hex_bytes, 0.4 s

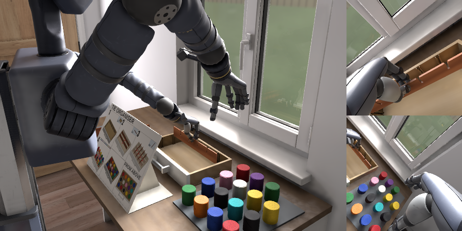R 142 346 874, 0 100 0, 63 0 77, 96, tips 15 -12 123, 21 106 124, 4 106 125, -13 107 122, -28 104 102. L 78 649 1300, 13 99 4, -82 13 -56, 0, tips 15 -41 123, 25 -52 126, 6 -54 124, -10 -43 56, -22 -42 51. Camera 753, -1 38 93, 100 2 0

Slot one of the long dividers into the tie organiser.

8008008008008008000008008008008008008008008008008008008008008008007FB81B893800800800FFF800800800800800800800800800800800800800800800
